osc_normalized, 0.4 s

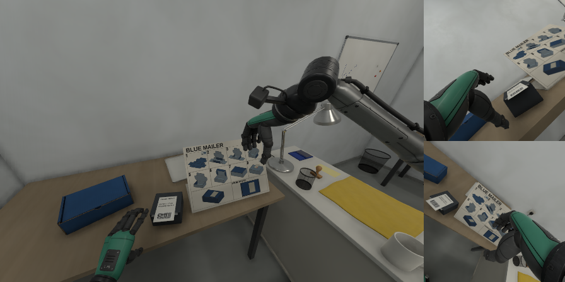R 469 -166 1128, -2 0 -100, 96 27 -2, 60, tips 15 10 124, 21 84 125, 4 84 126, -13 85 121, -27 86 109. L 437 185 866, 80 -12 -59, -58 9 -81, 96, tips 15 12 123, 21 -106 124, 4 -106 125, -12 -107 121, -28 -103 103. Base. Camera 141 -11 1339, 89 -9 -46, -10 -100 1

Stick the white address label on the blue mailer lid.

[0.000, 0.000, 0.000, 0.000, 0.000, 0.000, -0.25, 0.000, 0.000, 0.000, 0.000, 0.000, 0.000, 0.000, 0.000, 0.000, 0.000, 0.000, 0.000, 0.000, 0.000, 0.000, -0.002, -0.001, 0.001, 0.000, 0.000, 0.000, -1.00, 0.000, 0.000, 0.000, 0.000, 0.000, 0.000, 0.000, 0.000, 0.000, 0.000, 0.000, 0.000, 0.000, 0.000, 0.000, -0.150, -0.111, -0.087]
